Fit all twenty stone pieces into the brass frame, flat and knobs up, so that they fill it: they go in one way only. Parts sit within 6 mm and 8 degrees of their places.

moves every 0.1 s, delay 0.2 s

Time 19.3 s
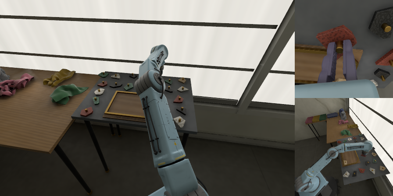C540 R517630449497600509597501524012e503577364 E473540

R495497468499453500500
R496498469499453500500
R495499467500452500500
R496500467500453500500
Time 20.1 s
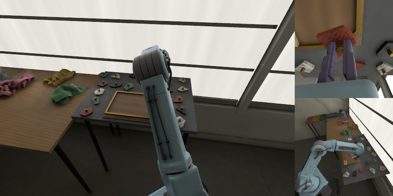C540 R513629421492600500494500600012e505550346 E473540

R496503467499454500500
R496503471499459500500
R497503477500468500500
R498510484500479500500
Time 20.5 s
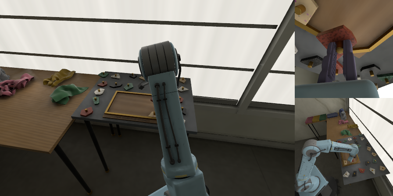C540 R511630407494600494430500571012e510541338 E473540

R499521491500489500500
R500521497500495500500
R500509499
hold
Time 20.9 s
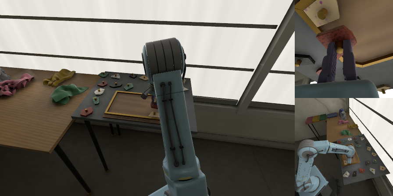C540 R511636399496600492410500543012e511539336 E473540

hold
hold
R501501501500500499500
R503502501502500499500
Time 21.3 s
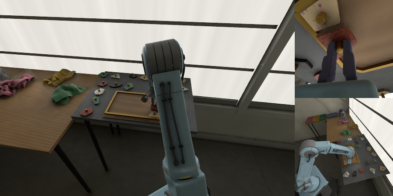C540 R511638399496600492409500542012e511539337 E473540

R502504500502500499500
R501504500
R500506500
R501506500
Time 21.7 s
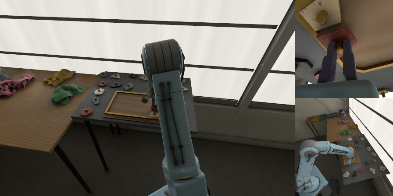C540 R511639399498600494409500541012e511539337 E473540

R501505499
R500504498
R501503498
R501503499
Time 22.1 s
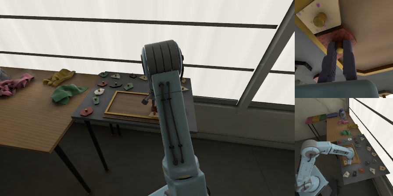C540 R511642399498600494409500542012e511540338 E473540

hold
R500502499
hold
hold
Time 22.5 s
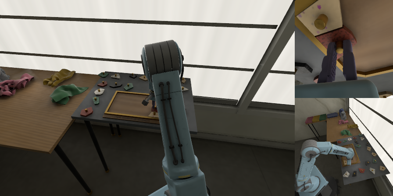C540 R512642399498600494409500542012e511541338 E473540

R500500500
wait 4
R500500501500500500514
R500500501500500500509
hold
hold
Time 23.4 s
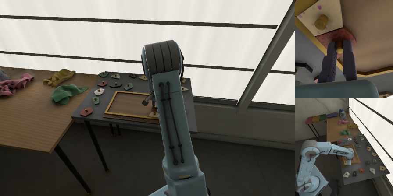C540 R512642399498600494409500542012e511541338 E473540

hold
hold
R499493500
R497481501
R501479508501504500500
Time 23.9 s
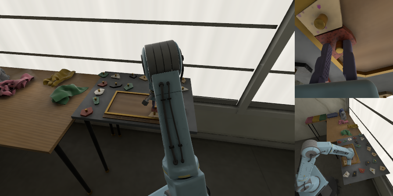C540 R512642399498600494409500542021e511541338 E473540

R509487522501512500500
R519495538501521500500
R526496551501529499500
R530497556501533499500
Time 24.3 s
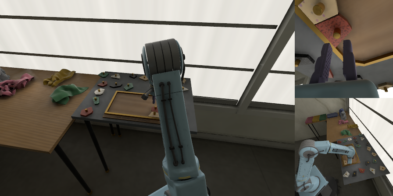C540 R513635403497600495413500549021e511540337 E473540

R530499557502533499500
R528501552502530498500
R524503544501526498500
R522504540501523499500
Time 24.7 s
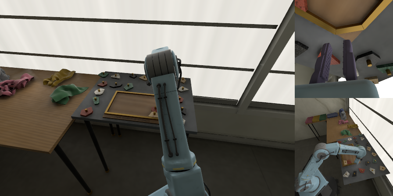C540 R525634426497600498444500583021e513554352 E473540

R521504536501521499500
R518506530501518499500
R514507526501515499500
R511506520501511500500
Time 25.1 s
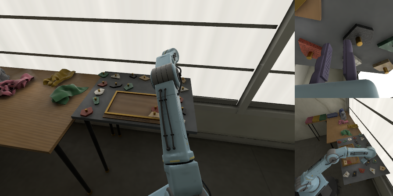C540 R535635444500600499477500597021e519573365 E473540

R506504510501506500500
hold
hold
hold
